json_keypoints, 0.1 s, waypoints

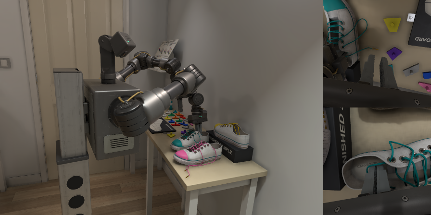R 566 -9 65, 3 -24 -97, -100 -8 -1, 2. L 532 152 178, 2 -23 -97, 30 93 -21, 12. Base. Camera -154 -898 507, 45 86 -25, 89 -46 4
{"right": {"points": [563.2, 19.9, 181.4, 577.6, -8.1, 65.0, 555.3, -9.9, 64.8]}, "left": {"points": [529.3, 179.0, 294.4, 536.8, 166.8, 174.2, 527.0, 136.7, 181.0]}, "base": [0.0, 0.0, 0.000]}

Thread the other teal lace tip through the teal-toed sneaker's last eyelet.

{"right": {"points": [562.5, 18.3, 186.4, 581.0, -7.6, 70.3, 561.1, -9.3, 69.2]}, "left": {"points": [521.6, 180.3, 299.8, 522.5, 182.4, 178.7, 522.7, 150.2, 182.5]}}
